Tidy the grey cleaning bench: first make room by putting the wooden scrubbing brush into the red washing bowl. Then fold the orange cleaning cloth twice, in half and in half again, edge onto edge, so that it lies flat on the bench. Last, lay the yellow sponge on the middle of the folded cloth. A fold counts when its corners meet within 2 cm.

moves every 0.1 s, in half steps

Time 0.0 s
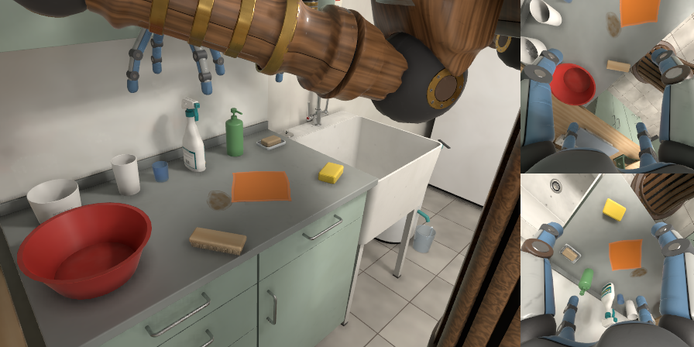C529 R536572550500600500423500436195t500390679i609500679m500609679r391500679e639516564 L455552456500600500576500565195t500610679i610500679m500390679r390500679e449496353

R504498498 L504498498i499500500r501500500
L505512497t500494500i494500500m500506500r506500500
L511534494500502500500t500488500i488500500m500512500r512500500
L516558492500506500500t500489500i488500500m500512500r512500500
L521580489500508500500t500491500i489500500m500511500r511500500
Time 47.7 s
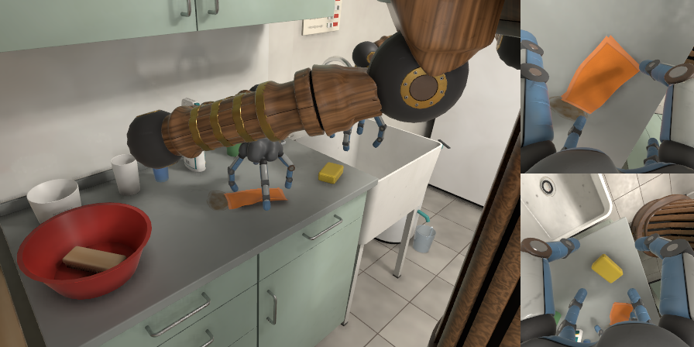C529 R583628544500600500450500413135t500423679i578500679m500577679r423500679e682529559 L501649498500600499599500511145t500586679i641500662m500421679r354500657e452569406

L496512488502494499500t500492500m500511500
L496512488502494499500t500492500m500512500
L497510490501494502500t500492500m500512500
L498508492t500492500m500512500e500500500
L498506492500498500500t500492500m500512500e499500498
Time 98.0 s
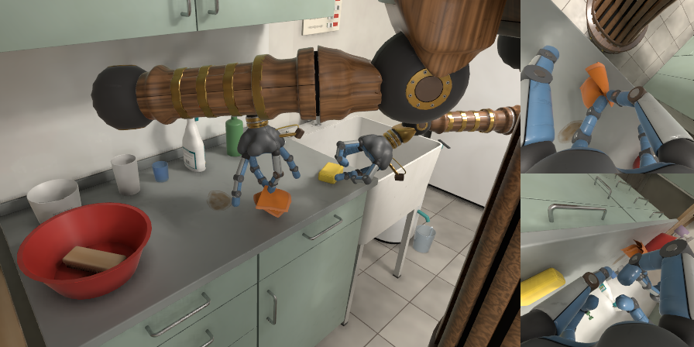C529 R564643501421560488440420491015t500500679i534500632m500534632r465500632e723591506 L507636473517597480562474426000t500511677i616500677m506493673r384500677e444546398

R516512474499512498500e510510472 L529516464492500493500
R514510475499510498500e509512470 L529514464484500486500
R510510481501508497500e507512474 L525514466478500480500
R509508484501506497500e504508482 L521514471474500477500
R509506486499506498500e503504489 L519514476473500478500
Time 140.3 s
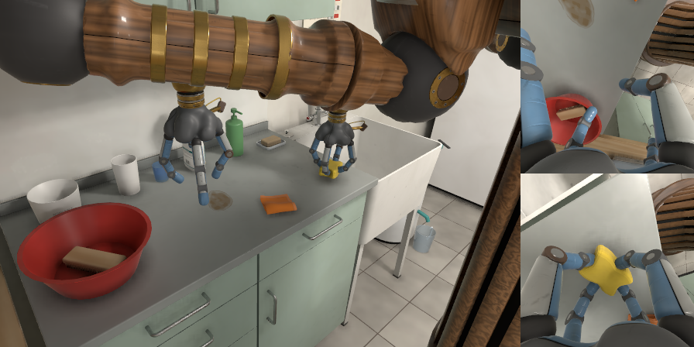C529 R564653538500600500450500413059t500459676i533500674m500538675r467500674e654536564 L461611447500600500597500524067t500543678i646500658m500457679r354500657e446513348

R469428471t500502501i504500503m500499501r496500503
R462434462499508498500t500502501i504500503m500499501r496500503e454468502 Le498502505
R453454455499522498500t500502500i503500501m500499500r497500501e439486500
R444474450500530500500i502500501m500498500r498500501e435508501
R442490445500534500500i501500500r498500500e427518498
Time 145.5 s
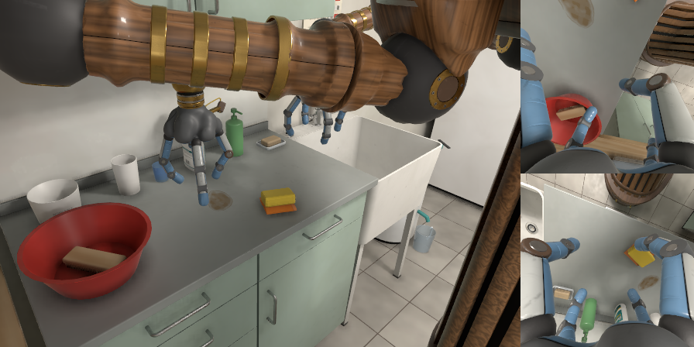C529 R545608519499600500403499476135t500422679i577500679m500577679r423500679e638520564 L461611447500600500597500524067t500543678i646500658m500457679r354500657e446513347

R524482519e525488500
hold
hold
hold
R504498498
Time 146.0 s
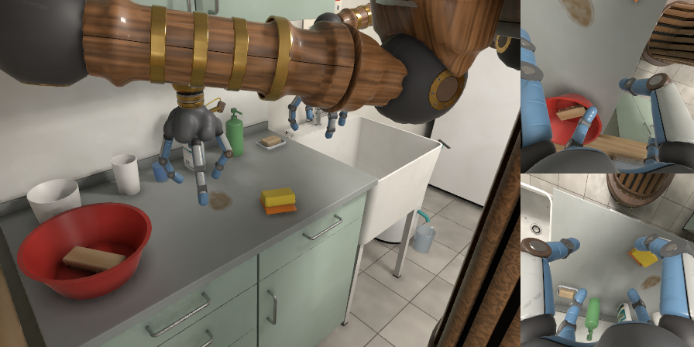C529 R547606521500600500403500476135t500422679i577500679m500577679r423500679e641518564 L461611447500600500597500524067t500543678i646500658m500457679r354500657e446513348

hold
hold
hold
hold
hold
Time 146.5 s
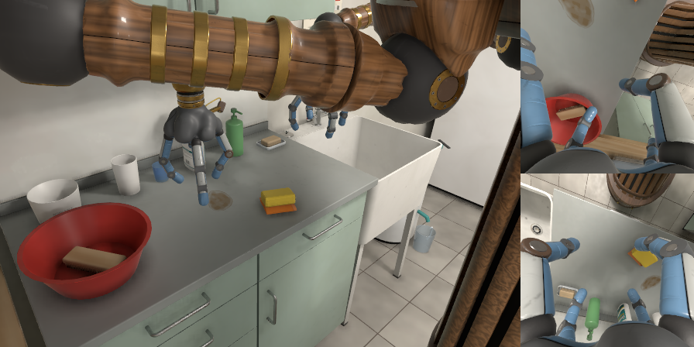C529 R547606521500600500403500476135t500422679i577500679m500577679r423500679e641518564 L461611447500600500597500524067t500543678i646500658m500457679r354500657e446513348

hold
hold
hold
hold
hold
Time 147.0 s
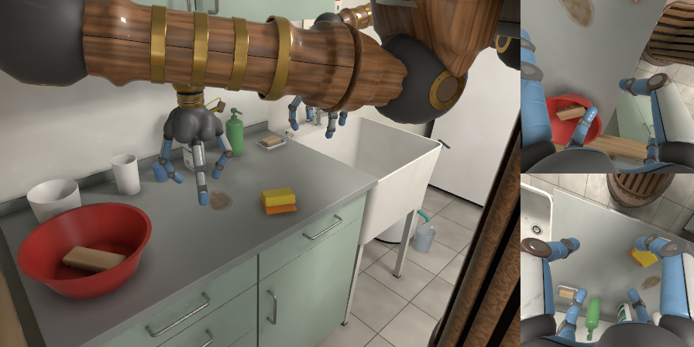C529 R547606521500600500403500476135t500422679i577500679m500577679r423500679e641518564 L461611447500600500597500524067t500543678i646500658m500457679r354500657e446513347

done
